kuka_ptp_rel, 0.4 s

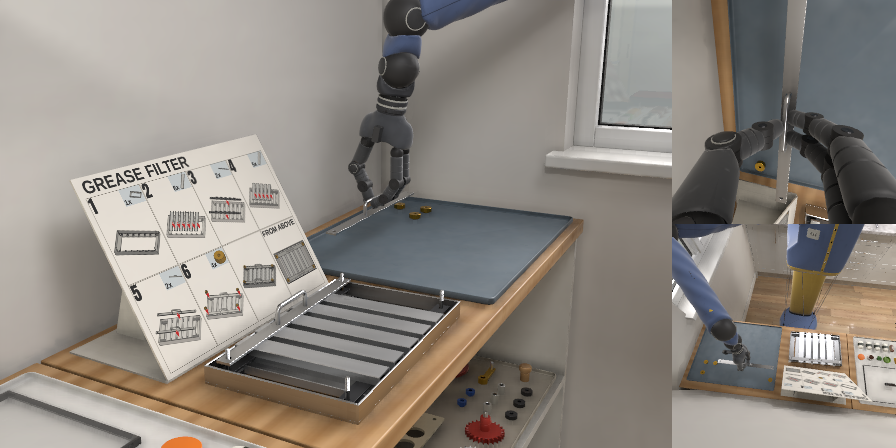R joints 101 45 -119 99 -60 -5 -41, 833 -323 113, 20 0 -98, -98 -7 -20, 1, tips 0 -11 176, 15 13 178, -15 12 178. Torso joints 843. Base. Camera 56 973 488, 54 -80 -28, -83 -56 -1

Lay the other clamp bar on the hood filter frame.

PTP_REL {A1 -0.82, A2 -2.97, A3 1.54, A4 8.51, A5 -1.80, A6 -4.11, A7 10.29}
GRIP(0.0)
SET_torso({t1 2.1})
